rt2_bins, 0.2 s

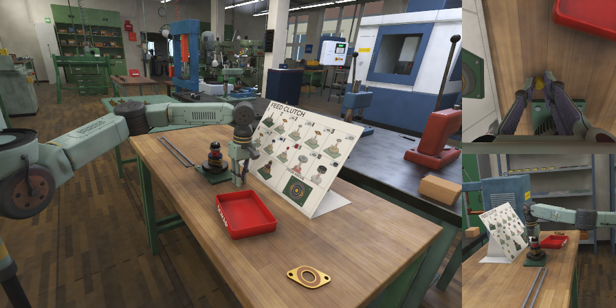R 818 60 880, 0 0 -100, -100 -6 0, 18. Base. Camera 406 -575 1304, 46 80 -39, 87 -49 4

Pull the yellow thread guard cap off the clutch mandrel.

0 128 128 128 128 128 128 154 128 128 128
